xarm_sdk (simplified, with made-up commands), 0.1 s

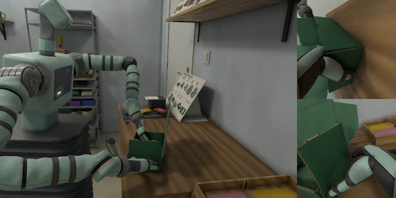R 473 -239 847, 11 84 -53, 99 -13 0, 81, tips 13 -11 103, 18 88 105, 3 89 105. L 501 -9 818, 64 4 -76, 4 100 9, 5, tips 13 -30 104, 18 -47 105, 3 -48 105. Camera 490 -896 1276, 0 96 -27, 100 1 2
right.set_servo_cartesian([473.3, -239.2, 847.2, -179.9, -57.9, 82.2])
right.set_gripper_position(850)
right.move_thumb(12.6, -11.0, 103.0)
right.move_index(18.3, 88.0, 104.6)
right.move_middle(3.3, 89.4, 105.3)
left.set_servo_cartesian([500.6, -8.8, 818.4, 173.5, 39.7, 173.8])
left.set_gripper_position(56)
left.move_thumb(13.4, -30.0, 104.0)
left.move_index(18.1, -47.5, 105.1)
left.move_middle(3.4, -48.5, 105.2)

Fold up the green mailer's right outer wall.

right.set_servo_cartesian([473.7, -239.3, 849.4, -183.7, -57.9, 87.0])
right.set_gripper_position(835)
right.move_thumb(12.6, -5.0, 105.0)
right.move_index(18.3, 83.0, 105.5)
right.move_middle(3.3, 84.4, 105.3)
left.set_servo_cartesian([500.9, -8.9, 814.9, 173.0, 39.7, 173.7])
left.set_gripper_position(0)
left.move_thumb(14.1, -41.3, 99.7)
left.move_index(17.8, -41.8, 103.3)
left.move_middle(3.5, -46.7, 104.7)
